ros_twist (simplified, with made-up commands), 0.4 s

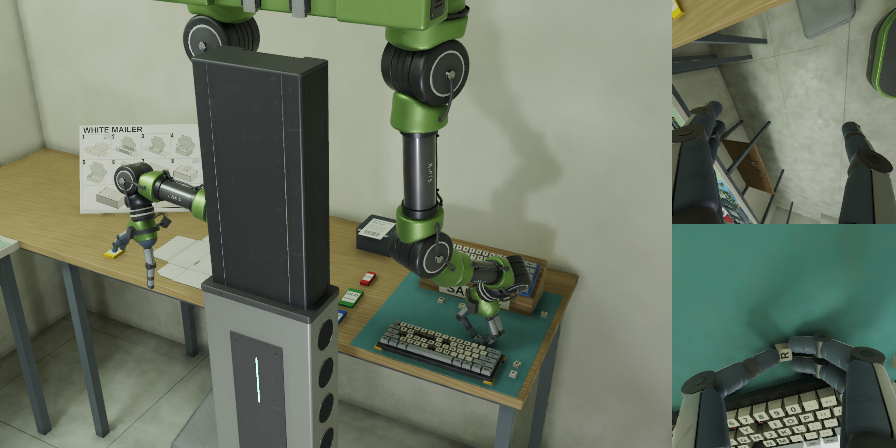R 380 -290 805, 0 1 -100, -25 -97 -1, 9, tips 0 -13 129, 12 13 131, -12 13 131. L 46 524 976, -4 36 -93, -27 -90 -33, 126, tips 0 75 145, 12 -74 147, -12 -74 147. Base. Camera -1126 -686 1933, 78 42 -47, 47 -88 0

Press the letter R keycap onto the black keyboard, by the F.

right_twist: {linear: {x: 0.019, y: -0.003, z: 0.000}, angular: {x: 0.00, y: 0.00, z: 0.00}}
right_gripper: {position: 0.000}
right_thumb: {thumb_x: 0.000, thumb_y: 0.000, thumb_z: 0.000}
right_index: {index_x: 0.000, index_y: 0.000, index_z: 0.000}
right_middle: {middle_x: 0.000, middle_y: 0.000, middle_z: 0.000}
left_twist: {linear: {x: 0.000, y: 0.000, z: 0.000}, angular: {x: 0.00, y: 0.00, z: 0.00}}
left_gripper: {position: 0.126}
left_thumb: {thumb_x: 0.000, thumb_y: 0.000, thumb_z: 0.000}
left_index: {index_x: 0.000, index_y: 0.000, index_z: 0.000}
left_middle: {middle_x: 0.000, middle_y: 0.000, middle_z: 0.000}
cmd_vel: {linear: {x: 0.000, y: 0.000}, angular: {z: 0.000}}
